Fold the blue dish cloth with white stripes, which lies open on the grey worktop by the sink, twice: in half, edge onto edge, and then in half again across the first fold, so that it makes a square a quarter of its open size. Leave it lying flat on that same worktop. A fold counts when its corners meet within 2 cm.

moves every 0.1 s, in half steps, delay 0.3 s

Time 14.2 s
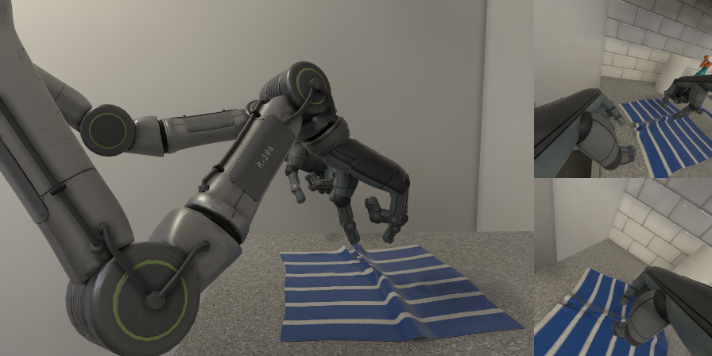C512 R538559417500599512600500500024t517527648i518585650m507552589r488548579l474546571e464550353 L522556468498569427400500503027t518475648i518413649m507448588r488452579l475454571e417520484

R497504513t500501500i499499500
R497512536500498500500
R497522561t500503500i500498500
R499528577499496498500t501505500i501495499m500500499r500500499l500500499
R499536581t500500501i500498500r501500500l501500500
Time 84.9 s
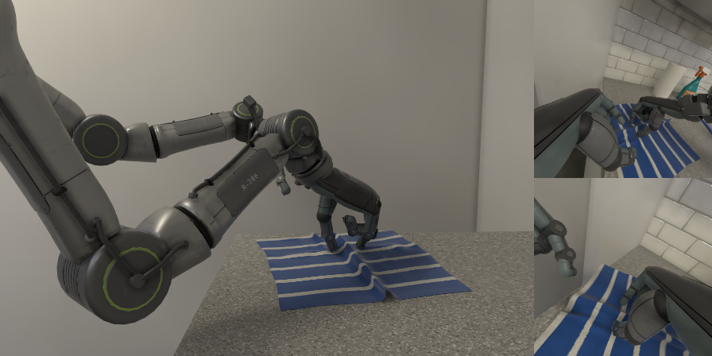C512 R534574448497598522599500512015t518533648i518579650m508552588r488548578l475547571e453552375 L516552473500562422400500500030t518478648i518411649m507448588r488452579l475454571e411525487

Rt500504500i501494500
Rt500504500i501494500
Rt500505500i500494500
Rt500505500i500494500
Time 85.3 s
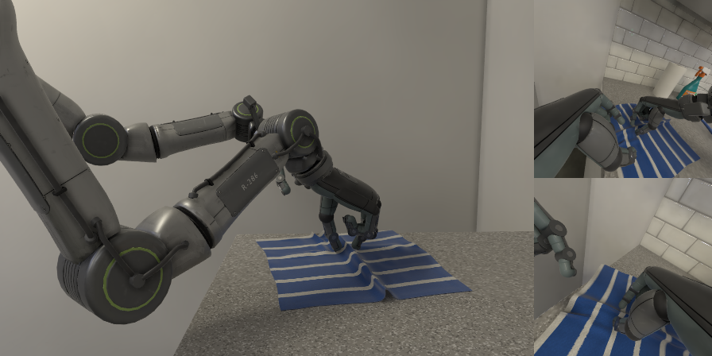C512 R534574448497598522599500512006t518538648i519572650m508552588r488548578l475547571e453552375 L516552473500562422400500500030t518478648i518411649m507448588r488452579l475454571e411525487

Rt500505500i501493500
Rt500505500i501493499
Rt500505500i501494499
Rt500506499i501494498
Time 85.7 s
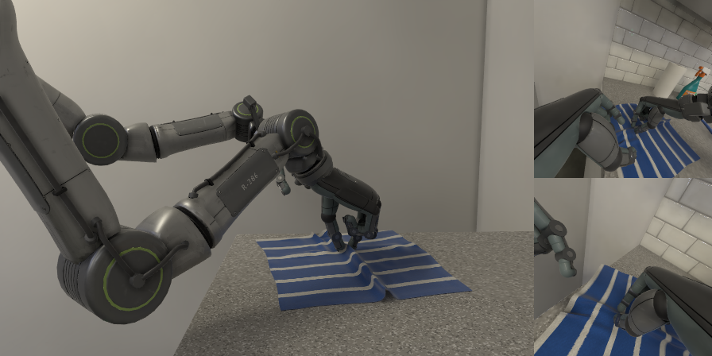C512 R534574448497598522599500512000t518544648i519564650m508552588r488548578l475547571e453552375 L516552473500562422400500500030t518478648i518411649m507448588r488452579l475454571e411525487

Rt500507499
Rt500509497i501492497
Rt501519494i503483494m500500497r500500497l500500498
Rt502529489i504475489m500500496r500500496l501500497
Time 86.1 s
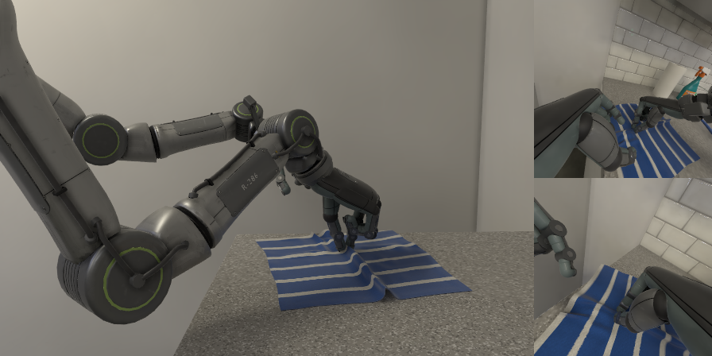C512 R534574448497598522599500512000t518545649i520561649m508552588r488548578l475547571e453552375 L516552473500562422400500500030t518478648i518411649m507448588r488452579l475454571e411525487

Rt502530488i504473488m500500496
Rm500500496r500500497l501501497
Rm500500496r500500497l501501497
Rm500500496r500500497
Rm500500496r500501497l500500497
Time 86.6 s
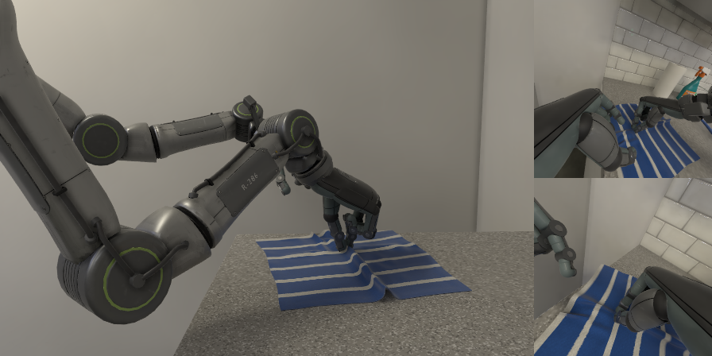C512 R534574448497598522599500512000t518546649i521560649m508552584r488548575l475547568e453552375 L516552473500562422400500500030t518478648i518411649m507448588r488452579l475454571e411525487

Rm500500496r500501497
Rm500500497r499501497l500500497
Rm500501497r499501497l500501498
hold
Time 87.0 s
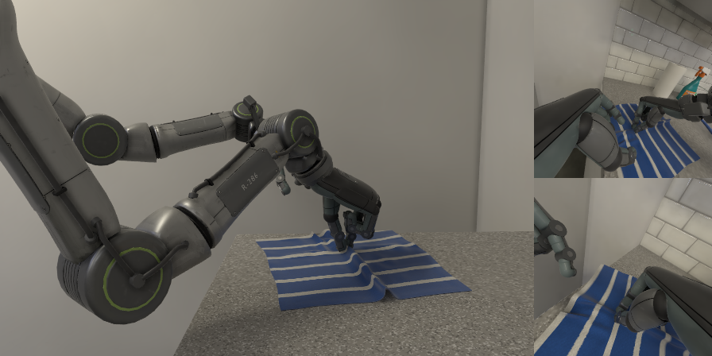C512 R534574448497598522599500512000t518546649i521560649m508552579r489548571l475548564e453552375 L516552473500562422400500500030t518478648i518411649m507448588r488452579l475454571e411525487

Rr500502498l500501499 L498498499
R498490501m500501499l500501499 L510502497504498501500
R498482501r500502499 L524508496508494500500t500499500i500501500
R498474501 L537514492513490501500
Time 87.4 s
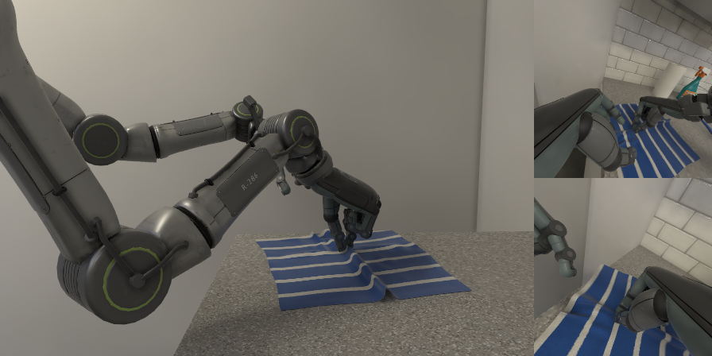C512 R534574448497598522599500512000t518546649i521560649m508553575r488550567l474549561e453552375 L516552473500562422400500500030t518478648i518411649m507448588r488452579l475454571e411525487

R498472499 L541518491516488500500
R496472499 L544518493516488500500t500496500i500503500r500500499
R496472499 L544516493518488499500t500499500i500501500
R496478501 L542514493516488500500t500497500i500503500
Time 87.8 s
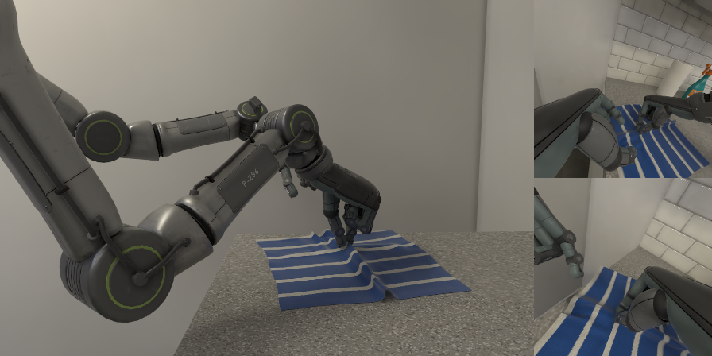C512 R534571448497598522599500512000t518546649i521560649m508554574r488551567l474549561e454552375 L521555472502566425400500496029t518477648i518411649m507448588r488452579l475454571e414522485

L535512493515490500500t500501500i500501500
L524508496511492501500
hold
hold
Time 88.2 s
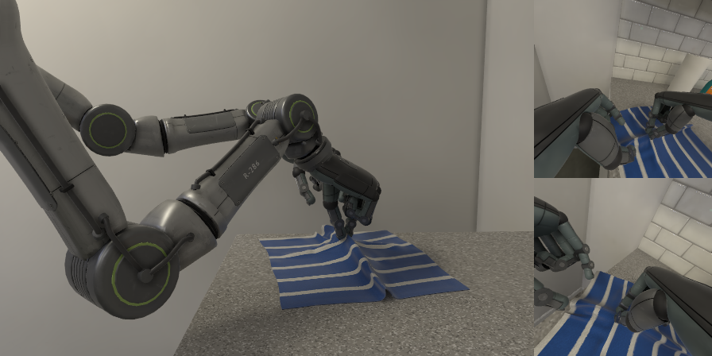C512 R534567448497598522599500512000t518546649i521560649m508554574r488551567l474549561e455551376 L529558471507572431400500490026t518475648i518413649m507448588r488452578l475454571e418519483

hold
hold
L494502493498502492500t500498500i500501500
L493508489496504486500t500496499i500504499
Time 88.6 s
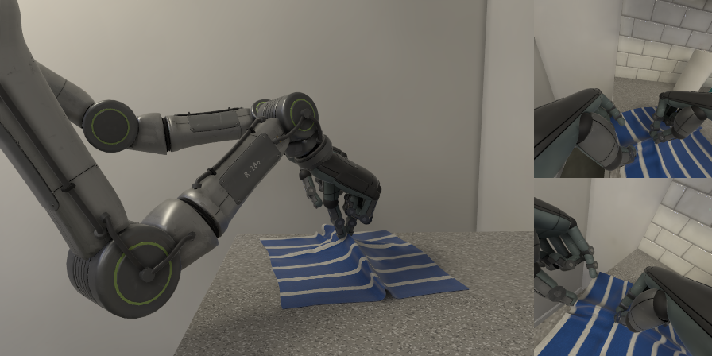C512 R534567448497598522599500512000t518546649i521560649m508554574r488551567l474549561e455551376 L531559471507574433401500488027t518476648i518413649m507448588r488452578l475454571e419518482

L492514484495506483500t500499500i500501500
L491516480495506481500t500497500i500503500
L490516478492508479500t500494499i500506499m500500499
L491516480492508479500t500500501i499500500m500500501
L491518480493508481500t500499500i500501500m500500501
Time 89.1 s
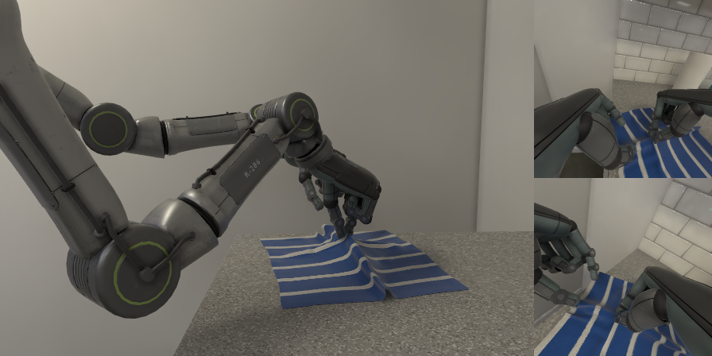C512 R534567448497598522599500512000t518546649i521560649m508554574r488551567l474549561e455551376 L531560469511573432401506491024t518474648i518415649m507448588r488452578l475454571e417520481

L491520482495506483500t500498500i500503500m500499500
L492526484496504486500t501485497i502515497m500500497r500499497l500499498
L495530487t500498500i500501500m500500501r500500501l500500501
L495532489t500500501i499499500m500500501r500500501l500500501
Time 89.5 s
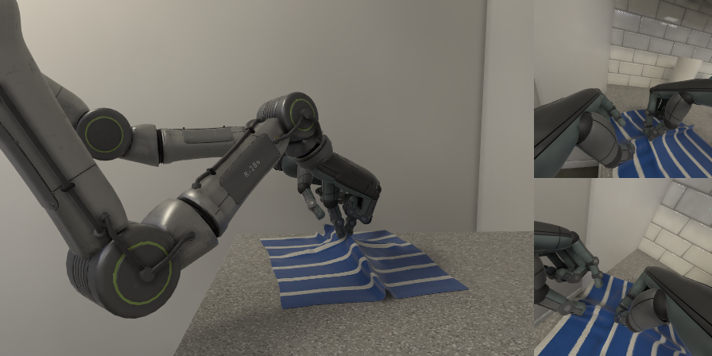C512 R534567448497598522599500512000t518546649i521560649m508554574r488551567l474549561e455551376 L530563466515569429402517495020t518471648i518417649m507449588r488452578l475454571e416522480

L496530491t499506502i498495502
L495522495
hold
hold
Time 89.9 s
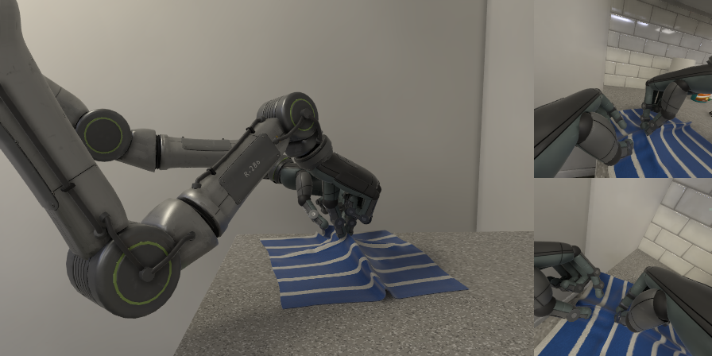C512 R534567448497598522599500512000t518546649i521560649m508554574r488551567l474549561e455551376 L530569464518567428402521496013t518466648i518422648m507448588r488452579l475454571e416521480

hold
hold
Lt500494500i500505500
Lt500493500i500506500
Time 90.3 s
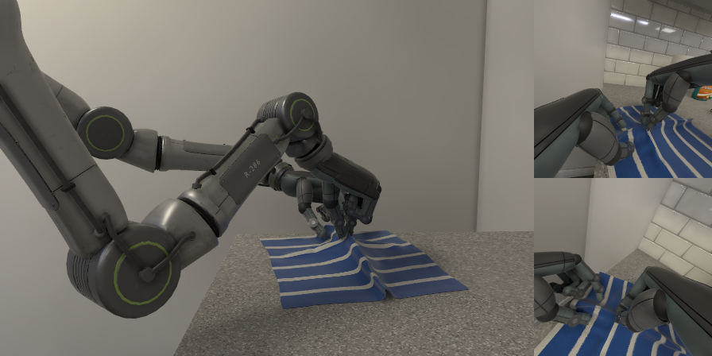C512 R534567448497598522599500512000t518546649i521560649m508554574r488551567l474549561e455551376 L530571463518567428402521496016t518468648i518420650m507448588r488452579l475454571e417521480

Lt500493500i501507500
Lt500494500i501507500
Lt500494500i501507500
Lt500494500i501507500
Lt500494500i501507500
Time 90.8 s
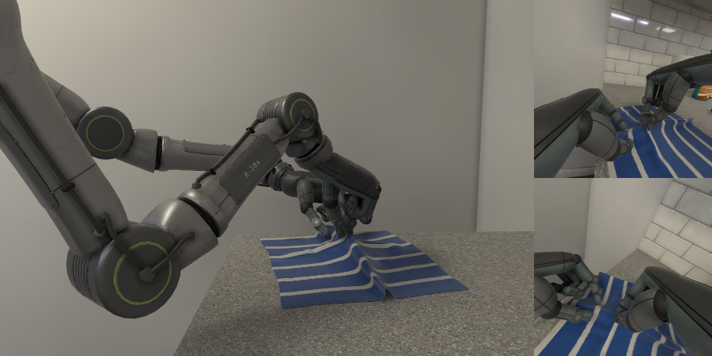C512 R534567448497598522599500512000t518546649i521560649m508554574r488551567l474549561e455551376 L530571463518567428402521496004t518460649i519428650m507448588r488452579l475454571e417521480

Lt500494499i501507499
Lt500494500i501507499
Lt500493499i501507498
Lt500492499
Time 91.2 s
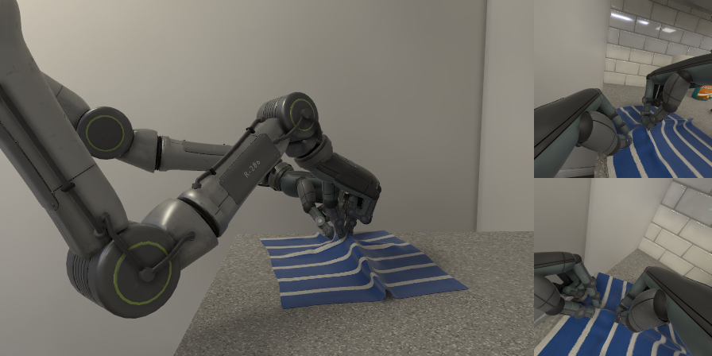C512 R534567448497598522599500512000t518546649i521560649m508554574r488551567l474549561e455551376 L530571463518567428402521496000t518454649i520435650m507448588r488452579l475454571e417521480

Lt501491497i501509497
Lt502482493i503518493m500500497r500500497l500499497
Lt503474489i505527489m500500496r500500496l501500497
Lt503472488i505528488m500500496l501499497
Lm500500496r500500497l501499497
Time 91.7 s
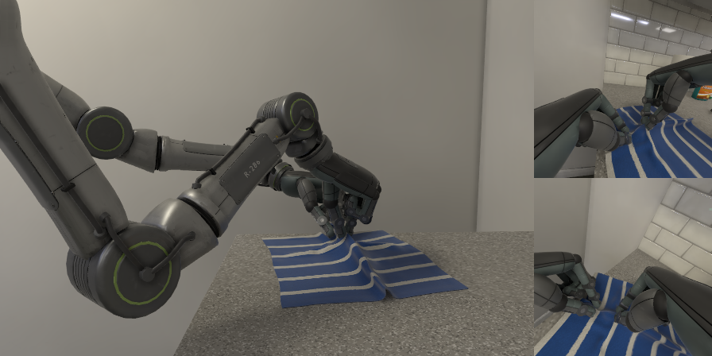C512 R534567448497598522599500512000t518546649i521560649m508554574r488551567l474549561e455551376 L530571463518567428402521496000t517453649i519435650m507448588r488452578l475453571e417521480

Lm500500496r500500497l501499497
Lm500500496r500500497l500500497
Lm500500496r500499497l500500497
Lm500500496r500499497
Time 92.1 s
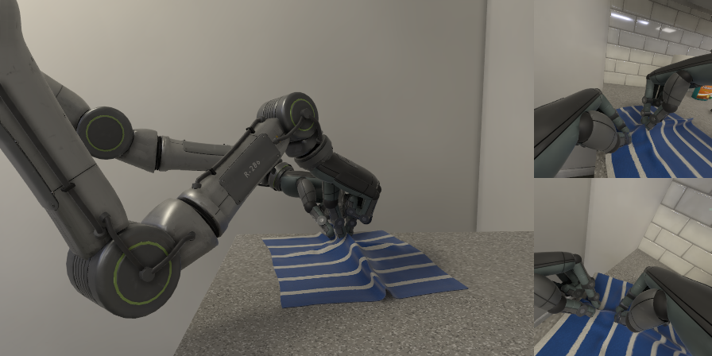C512 R534567448497598522599500512000t518546649i521560649m508554574r488551567l474549561e455551376 L530571463518567428402521496000t517453649i519436650m507448582r488452574l475452566e417521480

Lm500500497r500499497l500499497
Lm500499497r499499497
L496494499
Lm500499499r499499498l500499499
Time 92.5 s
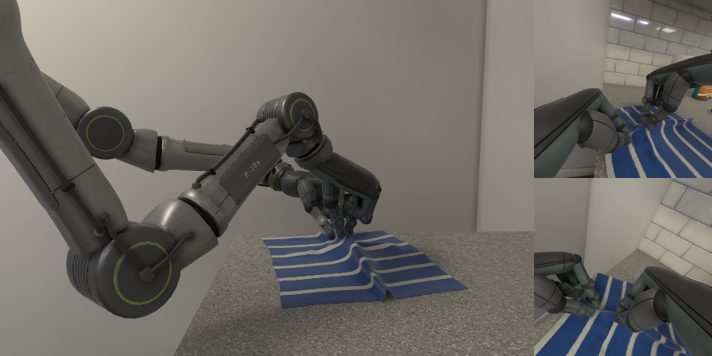C512 R534567448497598522599500512000t518546649i521560649m508554574r488551567l474549561e455551376 L530571463518567428402521496000t517453649i519436650m507448577r489451570l475452563e417521480

Lr500498499
hold
hold
hold
hold
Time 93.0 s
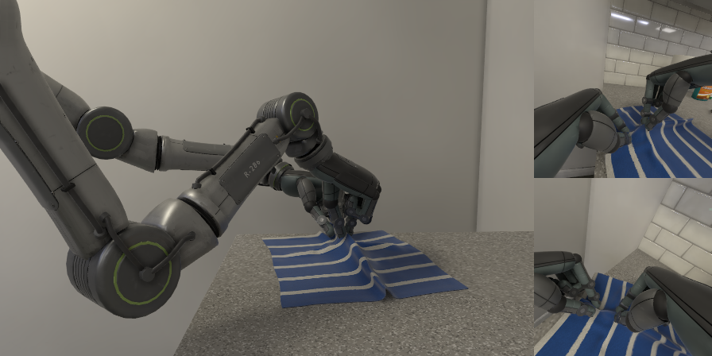C512 R534567448497598522599500512000t518546649i521560649m508554574r488551567l474549561e455551376 L530571463518567428402521496000t517453649i519436650m507447575r488449567l474450560e417521480

Rt503526490i504477490m500499501r500500501l500500501
Rt502513495i501491496m500499506r500497503l501499504
Rt501498498i499508500m500498512r500496507l501497509
Rt501493499i499512500m500500509r500498510l500498505
Rt501491500i499512500m499500507
Rt500494501i499507500l500500502
Ri499502500m500500502r500500502
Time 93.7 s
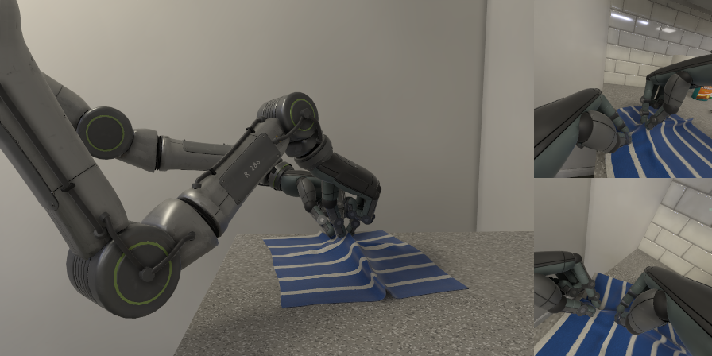C512 R534567448497598522599500512000t518544647i519567649m508552585r488547574l474547568e455551376 L530571463518567428402521496000t517453649i519436650m507447575r488449567l474450560e417521480

Rm500500501
R498492492t500497500i499503500l501500502
R499480480t500496500i500504500
R499476459t500498500i500502500
R501480434498500501500t500496500i500504500
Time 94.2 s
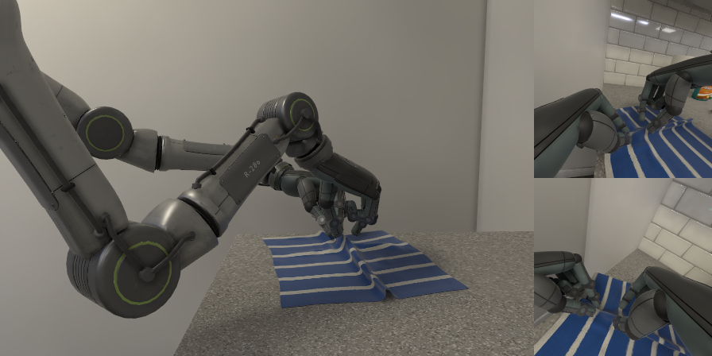C512 R534567448497598522599500512007t518538648i518573649m507552588r488548579l474547570e455551376 L530571463518567428402521496000t517453649i519436650m507447575r488449567l474450560e417521480

R501490411496500499500t500498500 L495496497
R502496396494500500500t500496500i499505500
R502498390t500498500i499502500
R502502388494500500500t500496500i499504500
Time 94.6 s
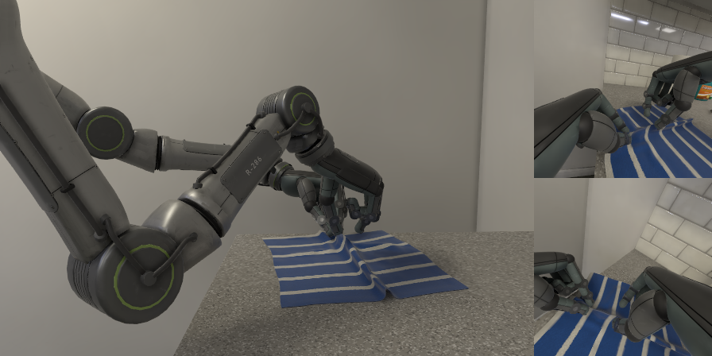C512 R534564441497598521599500512013t518534648i518577649m507552589r488548579l475547571e457552368 L530571463518567428402521496000t517453649i519436650m507447575r488449567l474450560e417521480

R502508396
R503516408i500502500
R503524427498498501500
R502530444
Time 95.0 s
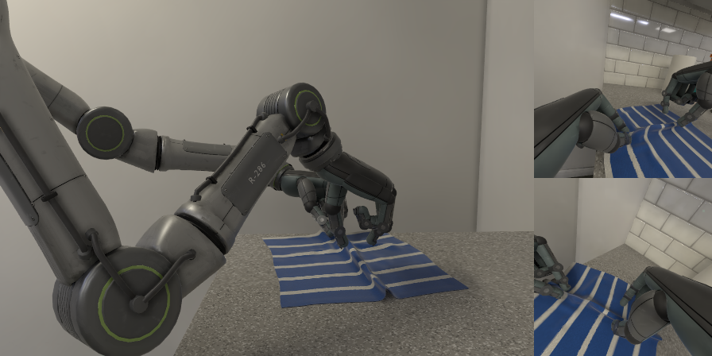C512 R535565424498598518599500512019t518530648i518581649m507552589r488548579l475547571e459552350 L530571463518567428402521496000t517453649i519436650m507447575r488449567l474450560e417521480

R501534465
R499536482
R498530492
hold
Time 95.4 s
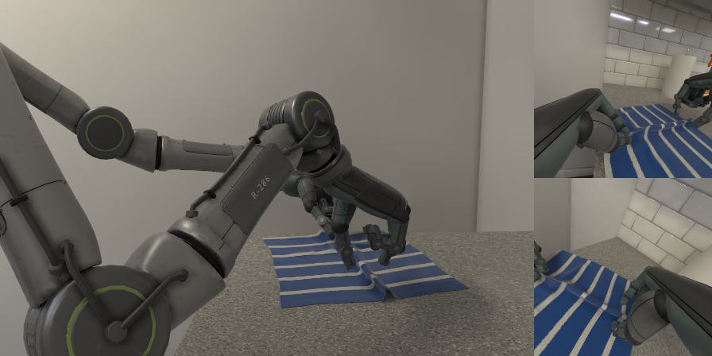C512 R536569412498598517599500513021t518529648i518582649m507552589r488548579l475547571e459551338 L530571463518567428402521496000t517453649i519436650m507447575r488449567l474450560e417521480

hold
hold
hold
hold
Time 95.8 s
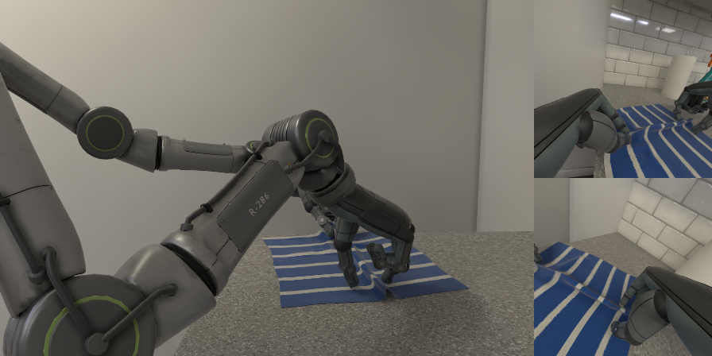C512 R536573410497598517599500513021t518529648i518582649m507552589r488548579l475547571e457551337 L530571463518567428402521496000t517453649i519436650m507447575r488449567l474450560e417521480

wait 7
Rt500505500i500497500
Rt500506500i500496500
Rt500506500i500496500
Rt500505500i500495500
Rt500505500i500496500
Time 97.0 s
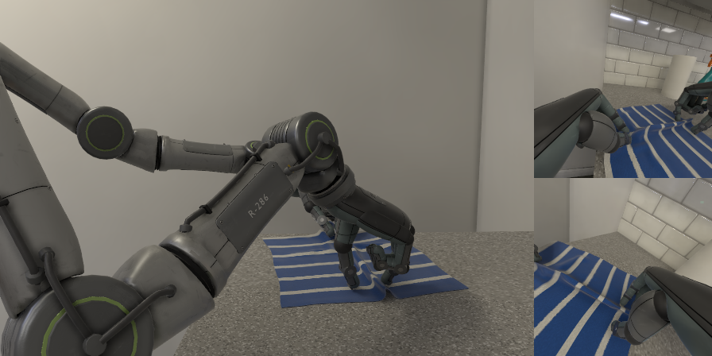C512 R536574410498598517599500513016t518533648i518580649m507552588r488548579l475547571e457551337 L530571463518567428402521496000t517453649i519436650m507447575r488449567l474450560e417521480

Rt500505500i500495500
Rt500505500i500495500
Rt500505500i500495500
Rt500505500i500495500
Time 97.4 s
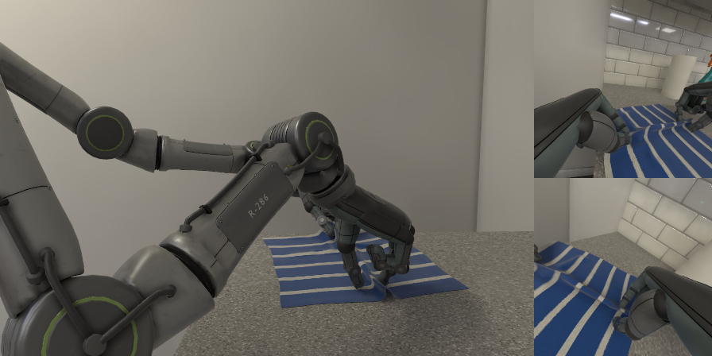C512 R536574410498598517599500513007t518539648i518575649m507552588r488548579l475547571e457551337 L530571463518567428402521496000t517453649i519436650m507447575r488449567l474450560e417521480

Rt500505500i501495500
Rt500505500i501495500
Rt500505500i501495500
Rt500505500i501495500
